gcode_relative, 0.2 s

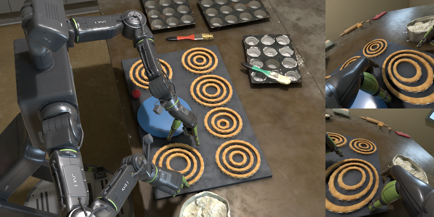R 364 -306 842, 14 26 -95, 89 -45 1, 65, tips 15 -8 124, 15 99 126, 6 43 74, -10 40 67, -21 39 59. L 450 -141 841, -13 -27 -95, -89 45 -1, 64, tips 15 8 124, 15 -98 126, 6 -43 74, -10 -40 66, -22 -39 59. Base. Camera 131 -1134 2288, 15 62 -77, 97 -23 0

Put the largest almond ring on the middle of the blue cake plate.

T1 G91 G1 X0.9 Y0.0 Z-10.0 A0.0 B0.0 C0.0 S65.0
T2 G91 G1 X-0.1 Y-0.9 Z-9.0 A0.0 B0.0 C0.0 S64.3
